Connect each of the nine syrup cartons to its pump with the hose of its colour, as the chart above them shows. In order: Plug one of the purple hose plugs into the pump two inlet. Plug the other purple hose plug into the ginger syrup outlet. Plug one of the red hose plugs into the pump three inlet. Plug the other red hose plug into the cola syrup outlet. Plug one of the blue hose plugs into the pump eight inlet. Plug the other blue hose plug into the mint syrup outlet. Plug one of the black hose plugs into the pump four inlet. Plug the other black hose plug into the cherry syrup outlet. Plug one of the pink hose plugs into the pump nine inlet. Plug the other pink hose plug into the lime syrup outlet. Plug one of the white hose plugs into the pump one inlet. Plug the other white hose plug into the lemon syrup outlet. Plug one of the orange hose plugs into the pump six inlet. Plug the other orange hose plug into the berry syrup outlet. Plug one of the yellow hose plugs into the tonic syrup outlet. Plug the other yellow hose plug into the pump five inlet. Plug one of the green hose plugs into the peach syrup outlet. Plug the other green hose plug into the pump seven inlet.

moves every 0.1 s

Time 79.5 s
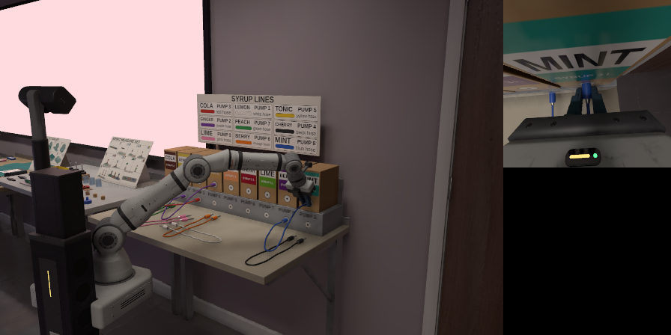C511 R557624680533585541578500438016e448575636

R499500500
hold
hold
R499500500500500500510
hold
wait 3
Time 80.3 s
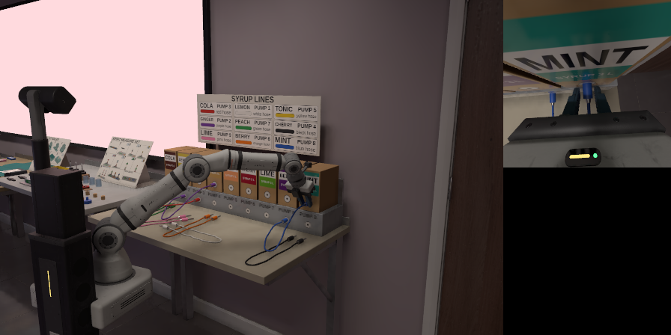C511 R557624680533585541578500438026e447574636

hold
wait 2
R498493497
R495484493
R488471482
R481466470
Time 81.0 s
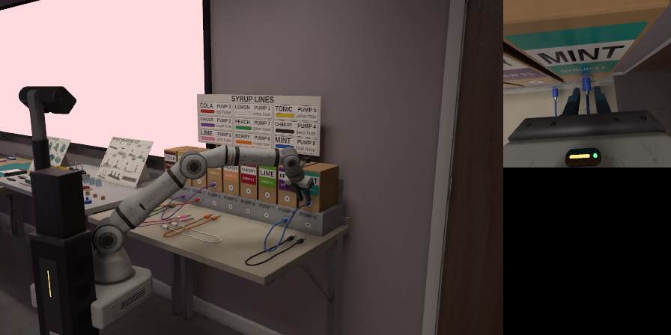C511 R554617675533585541578500438026e445571634

R474472455500501500500
R470489444
R470509441500501501500
R473524443500502501500
R480537454
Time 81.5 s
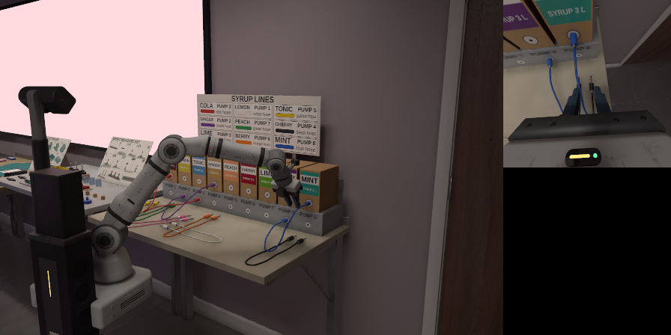C511 R539618647534585541577500436026e429554622

R487543467499501500500
R495538484
R501525496
R502512501
hold
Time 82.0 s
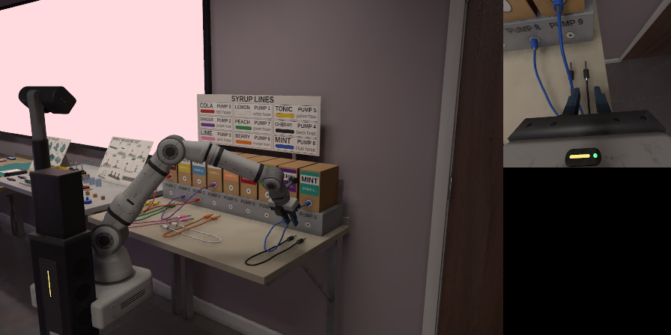C511 R538632642534585540577500436026e429554618

hold
hold
R502504503
R504511506500501500500
R508522511
R512530515500501500500
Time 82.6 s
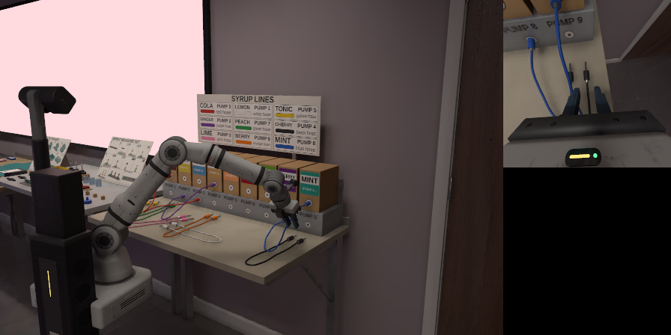C511 R539636644534585540576500435026e432556619

R514535517
R513534516500501500500
R511530514
R510526513
R508519509
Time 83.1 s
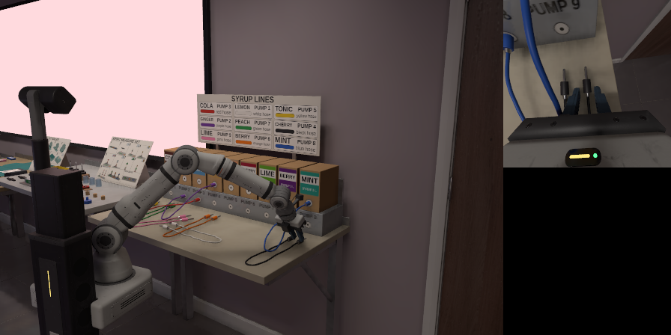C511 R546652652534585539575500434026e441565623

R505512506
R502505503
hold
hold
R500501500500500500473
hold
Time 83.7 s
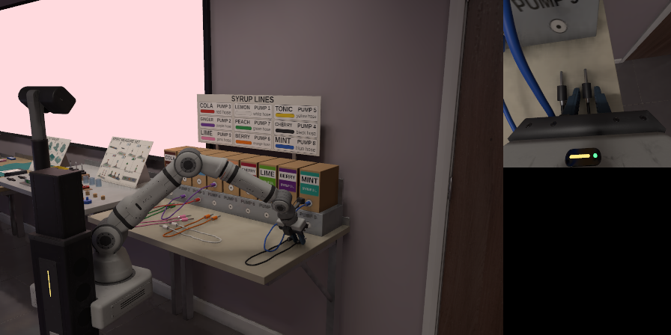C511 R547655653534585539575500434024e443567624

hold
R501501500
hold
hold
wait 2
R499492499
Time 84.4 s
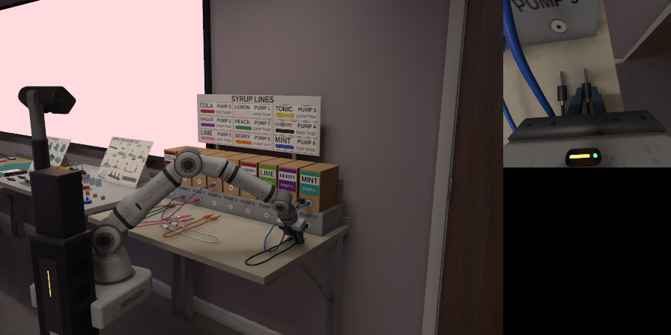C511 R547655653534585539575500434016e443567624

R497480497501500499500
R492458494503501497500
R487441492505502496500
R482428491508503494500
R478423490509504492500
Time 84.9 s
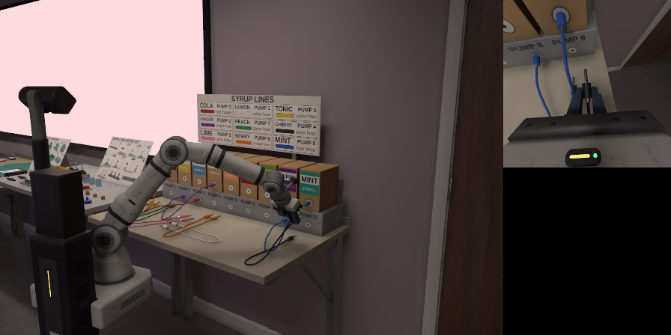C511 R541629650542579545573500432016e431555621

R475421490509504491500
R472421490508503492500
R473423491508503492500
R474422492508503492500
R478420495509503492500
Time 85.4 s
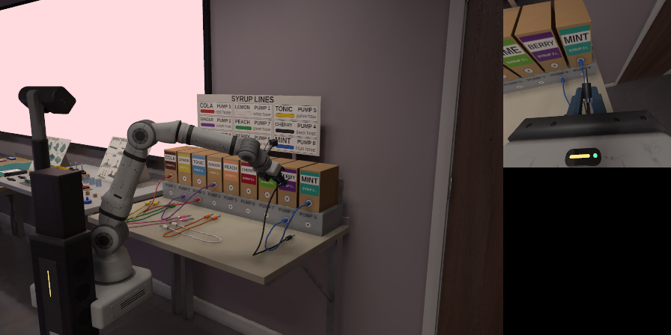C511 R527589645556564552568500427016e405540618

R484418499509503492500
R493418504508504491500
R500417508508504490500
R505416511509504489500
R507417512509504490500
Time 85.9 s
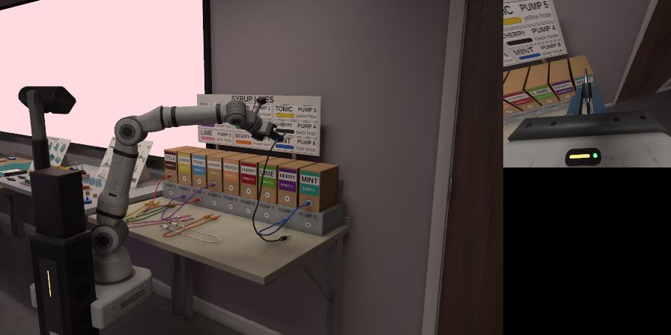C511 R526546648569545556563500422016e394537618

R508417513508503490500
R508418513508503490500
R507420513507503491500
R505424514506503493500
R494435523504502494500
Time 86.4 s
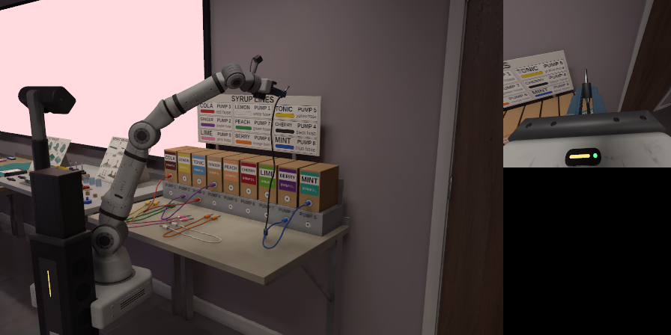C511 R529505655578529556559501419016e405540620

R479448535503501496500
R464473542501499498500
R458503541499499501500
R456527539498498503500
R454542539496498505500
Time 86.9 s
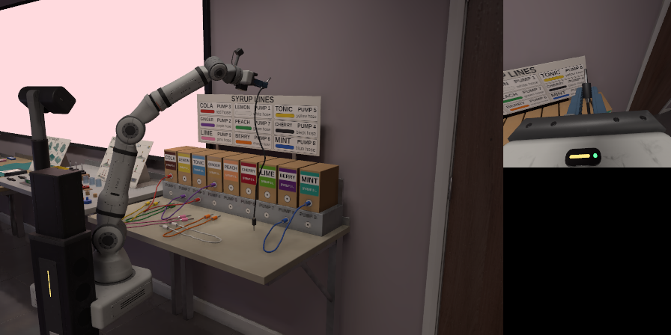C511 R510502676577528557560500420016e392536624

R456555539496497507500
R458562537496496510500
R459565535497495513500
R460567534500495515500
R460567534502494517500
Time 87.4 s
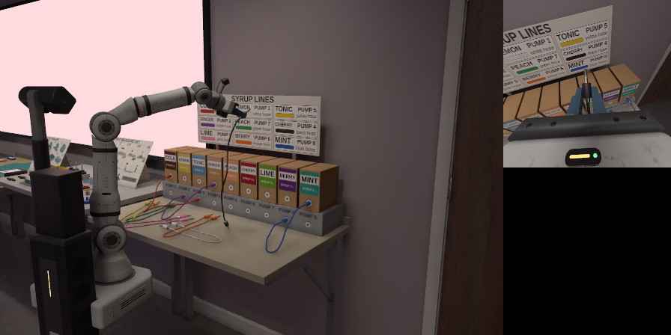C511 R488535694566544561564510424016e370533620

R459567533504494518500
R460568532505493520500
R460568529507493520500
R460569526508493521500
R460570523509493520500
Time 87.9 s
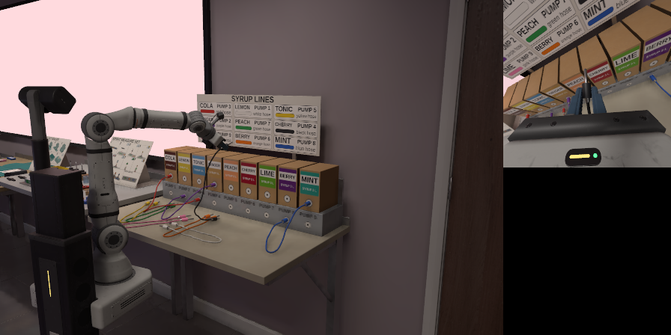C511 R467570709541555573563540434016e365533617

R460570521509493520500
R461570520509492519500
R462570521508492518500
R463571521507491516500
R465571523505491515500
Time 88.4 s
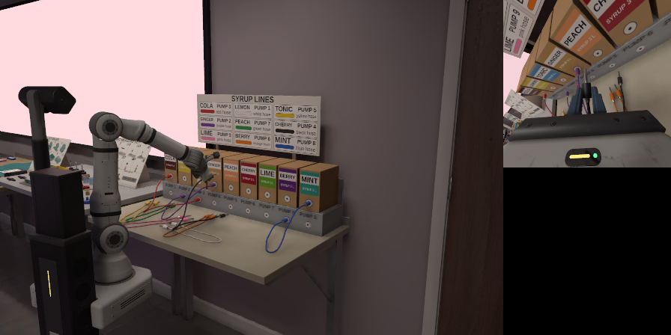C511 R447607720513552584555567450016e371533621

R471571528503490513500
R479569535500489511500
R491566544497488508500
R499559552496488506500
R505548556496490504500
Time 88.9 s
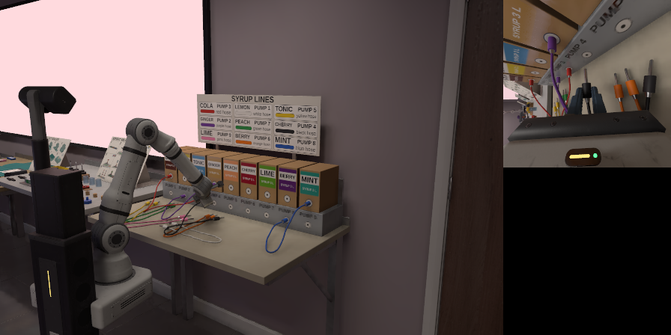C511 R440640741488555583552575458016e396541645

R506535552497493503500
R505521538
R504510524500499500500
R502502511
hold
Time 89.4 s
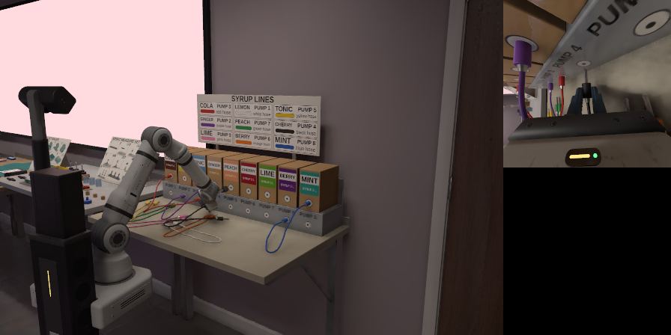C511 R442648756483556581553575459016e406550660

R501499500
hold
hold
hold
R501499500
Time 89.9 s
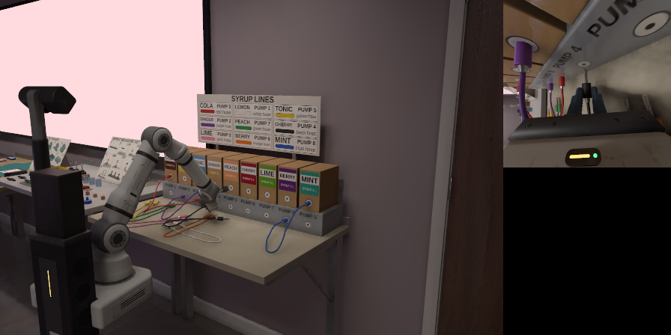C511 R442648756483556581553574459016e406550660

hold
hold
hold
hold
hold
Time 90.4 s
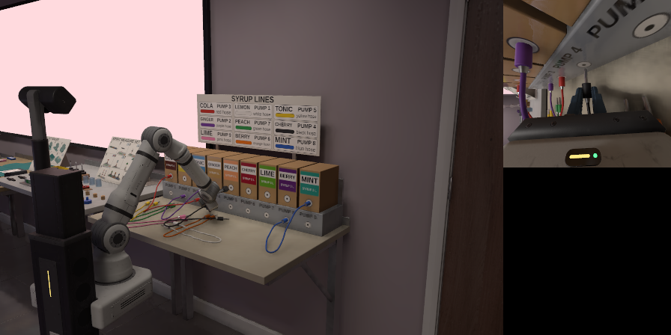C511 R442648756483556581553574459016e406550660

hold
hold
hold
R500499501
R501498503
R502498504
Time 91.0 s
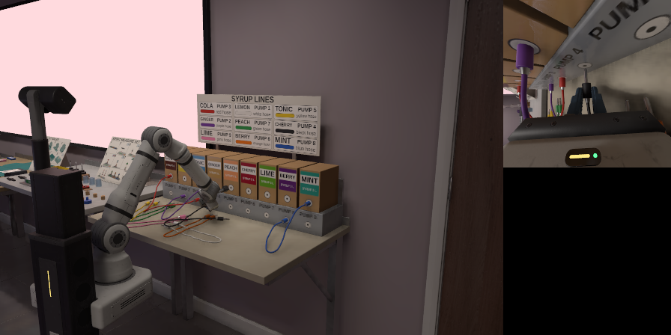C511 R442647756483556581553574459016e406550660

R503499505
R503500505
R504500505
R504500505
R504500504
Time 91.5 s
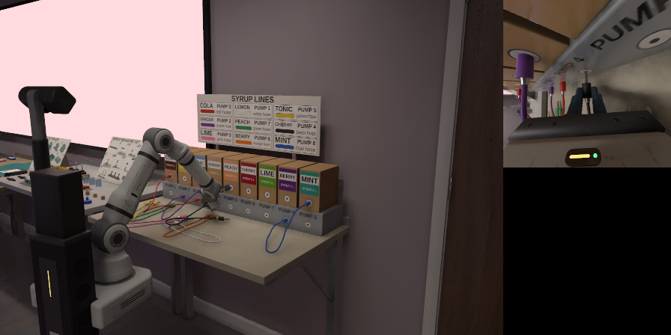C511 R444647759483556581553574459016e408552661

R503500504
R504499505
R504499506499500500500
R505500506
R505500506
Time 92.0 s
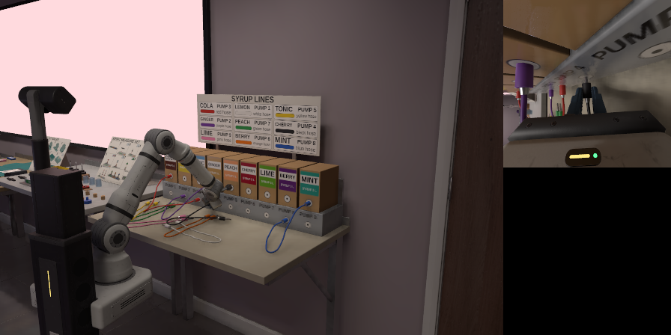C511 R446647761483557580553574459016e409553662

R504500506
R505500507
R506500508
R507500510501501500500
R507500510
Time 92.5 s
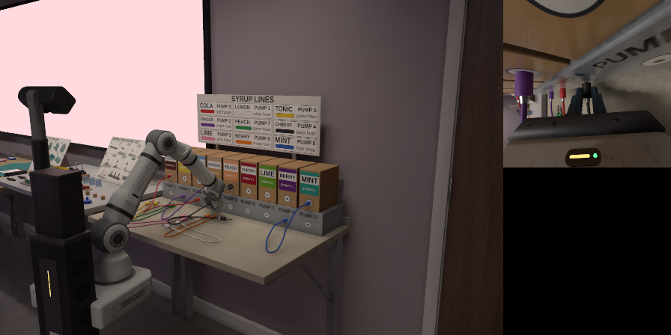C511 R447647763482557580552574459016e410554664

R505500507
R504500505
hold
hold
R501500502
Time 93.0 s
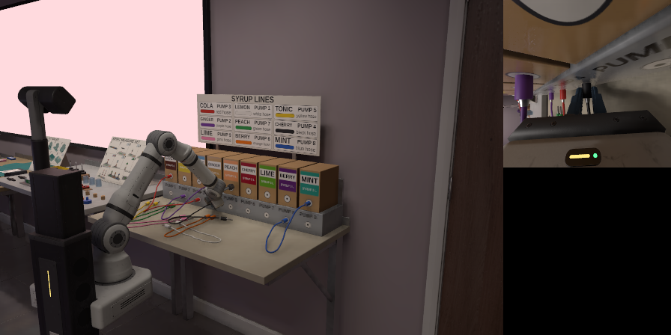C511 R448647763482557580552574459016e410555664

R499500500
R499500499
R499500499500500500500
hold
hold
R499500499500500500511
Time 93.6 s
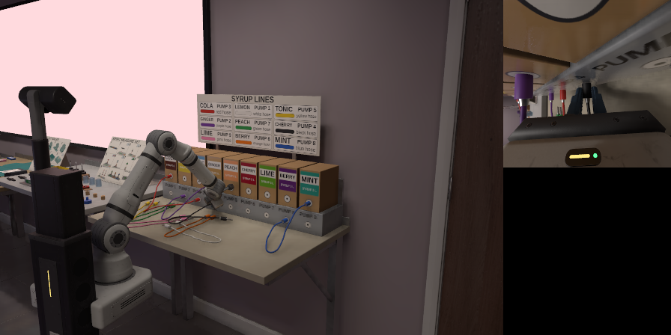C511 R448647763483557580552574459016e410554664

hold
hold
hold
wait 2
R500496494
R499490486
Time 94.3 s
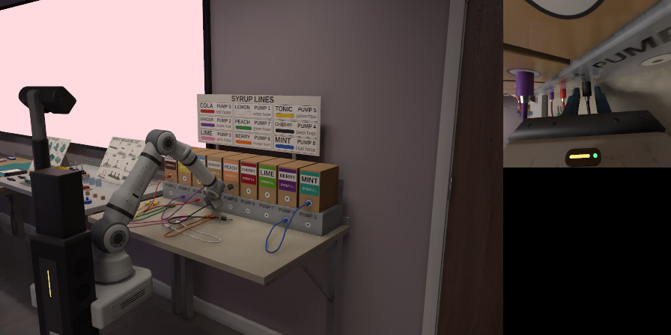C511 R447647762483557580552574459027e409554663

R498479473
R498469462
R498458456
R497452456
R497447460
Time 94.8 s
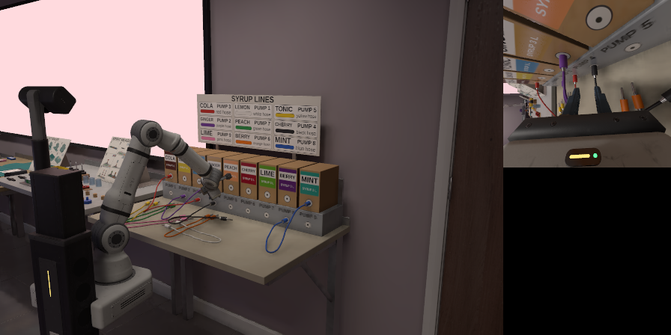C511 R446628742483557581552575459027e400543647

R498443464499500500500
R500440469498501499500
R502439474496504497500
R505446480491510493500
R508456486486517490500
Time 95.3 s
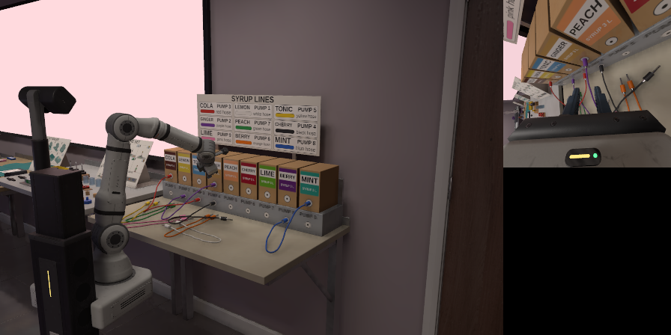C511 R447599728495565576552567447027e382535630

R510476492482521489500
R511495497481523489500
R512514500480524490500
R511527500479524492500
R510541500478524495500
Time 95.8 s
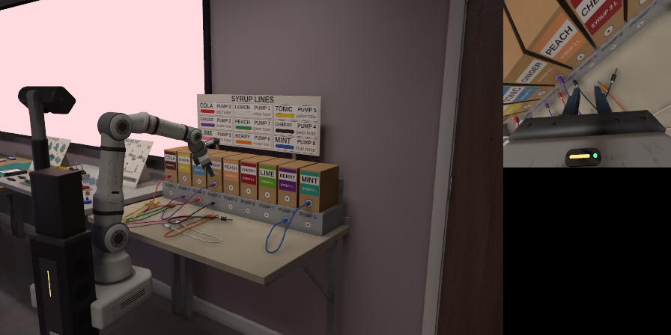C511 R453602727532584543532533411027e376534629

R510552500478524497500
R510560499479523498500
R509564498482520499500
R508562498486515500500
R508556499490511501500
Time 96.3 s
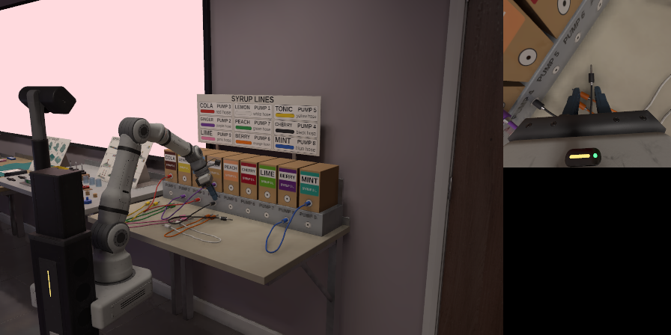C511 R457633726542591502500502400027e388541651

R507541499495506501500
R505526499
R502511499500501500500
R501503500
hold
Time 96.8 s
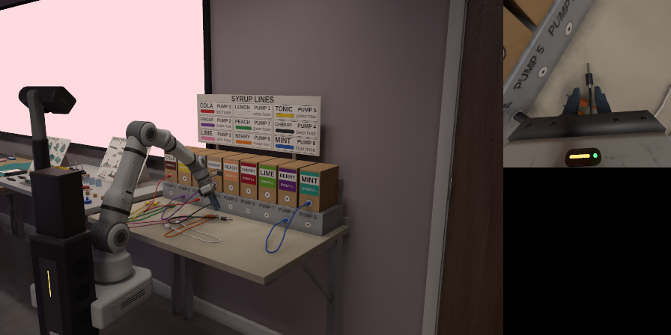C511 R459643726541591497495499400027e392545658

hold
R502503499
R504507498
R507515497
R509520496501500500500
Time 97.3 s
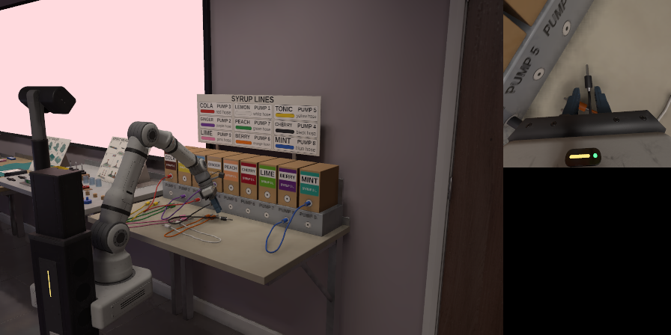C511 R461647725541591498496499400027e394545659

R511524497
R511523497
R508518499
R505511500
hold
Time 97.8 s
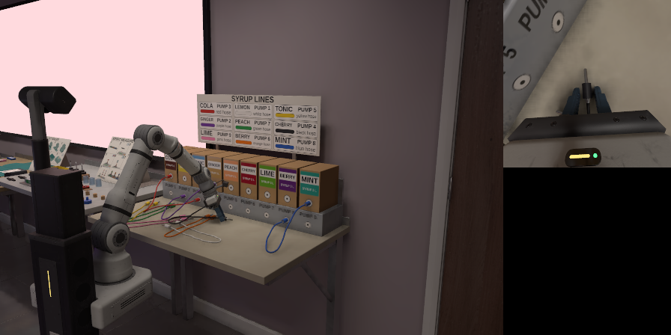C511 R465655725541591498496500400027e398549663

R501501500
R501501500500500500473
hold
hold
hold
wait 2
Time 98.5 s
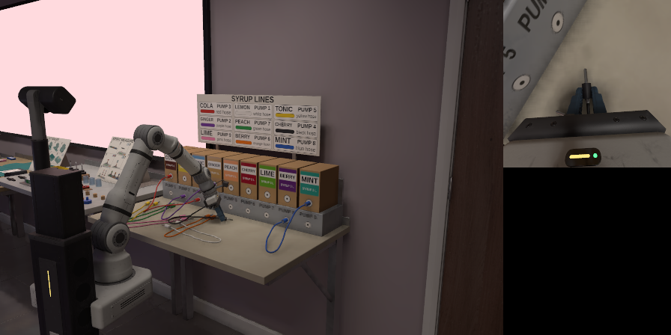C511 R465655724541591498496500400016e398549663

hold
hold
R499493500
R499482500
R499463498500498500500
R501449496500493499500
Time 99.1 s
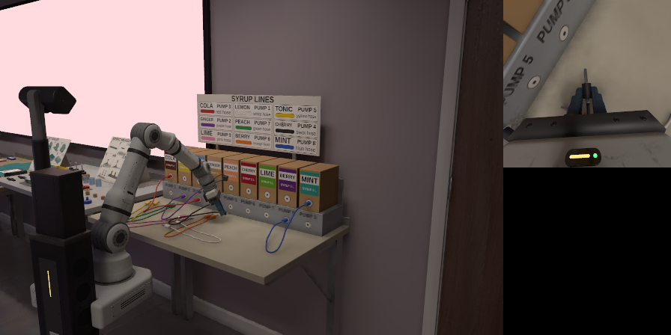C511 R465646724541591499498500400016e396546660

R507444491500483498500
R513450487501472496500
R517463485501466495500
R517475486502465494500
R517486489502467495500
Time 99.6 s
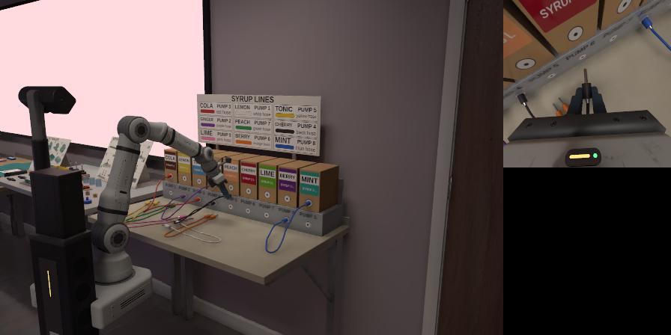C511 R472626718542588524547501412016e389539643

R516492490502469496500
R522496497502472496500
R530500507502476496500
R530504515501483498500
R522504516
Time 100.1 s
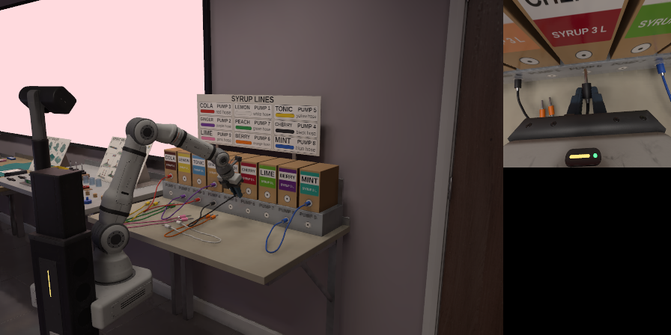C511 R484625720533585542578501438016e397540642

R511501512
hold
hold
R500499499
hold
hold
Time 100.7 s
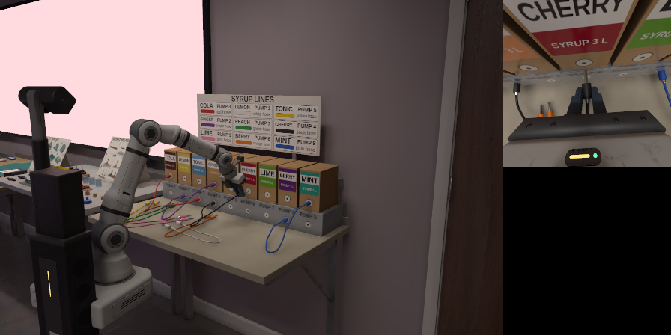C511 R486625722533585542578500438016e400542644

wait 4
R501499502500499500500
R502498504
R502497505501498499500
R503498504
R503499504
